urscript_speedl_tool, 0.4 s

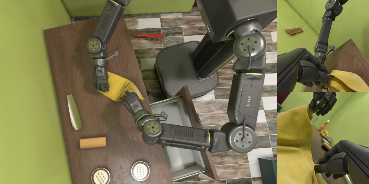R -140 894 213, 5 88 -48, 8 -48 -87, 0, tips 12 37 105, 19 43 106, 3 41 106, -11 39 102, -24 39 92. L -23 807 164, -26 87 43, 45 50 -74, 0, tips 12 -35 106, 17 -44 106, 3 -43 107, -11 -38 103, -24 -39 92. Camera 1719, 1 98 22, 100 -1 0

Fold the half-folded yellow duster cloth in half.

speedl(in_tool([0.000, -0.016, 0.025, 0.00, 0.00, 0.00]), a=5) # right
rq_move(255) # right
set_thumb([0.000, 0.000, 0.000]) # right
set_index([0.000, 0.000, 0.000]) # right
set_middle([0.000, 0.000, 0.000]) # right
set_ring([0.000, 0.000, 0.000]) # right
set_little([0.000, 0.000, 0.000]) # right
speedl(in_tool([0.000, 0.000, 0.000, 0.00, 0.00, 0.00]), a=5) # left
rq_move(253) # left
set_thumb([0.000, 0.000, 0.000]) # left
set_index([0.000, 0.000, 0.000]) # left
set_middle([0.000, 0.000, 0.000]) # left
set_ring([0.000, 0.000, 0.000]) # left
set_little([0.000, 0.000, 0.000]) # left
